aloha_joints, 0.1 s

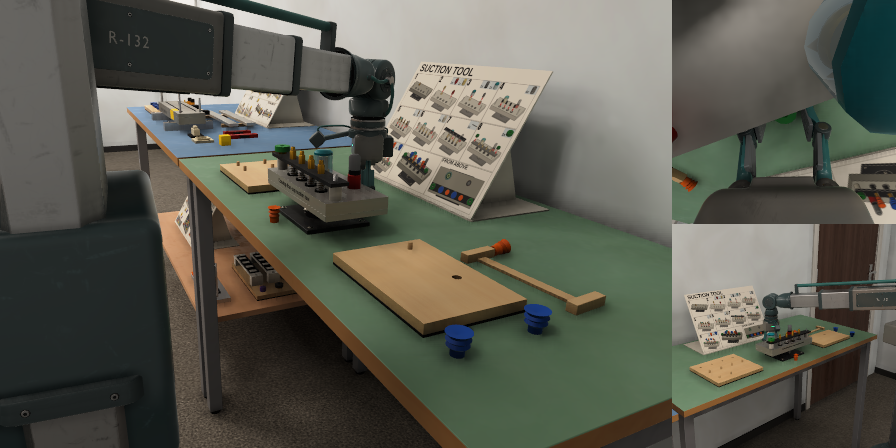R joints 57 83 117 117 0 -83 -130, 425 -576 818, 0 0 -100, 96 -30 0, 45. Torso joints 638. Base. Camera -490 -168 1109, 89 -34 -32, -35 -94 2
[0.994, 1.452, 0.117, 0.117, 0.002, -1.453, -2.265, 0.47, 0.638, 0.000, 0.000, 0.000]

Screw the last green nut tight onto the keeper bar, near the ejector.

[0.994, 1.452, 0.116, 0.116, 0.002, -1.454, -2.265, 0.18, 0.638, 0.000, 0.000, 0.000]
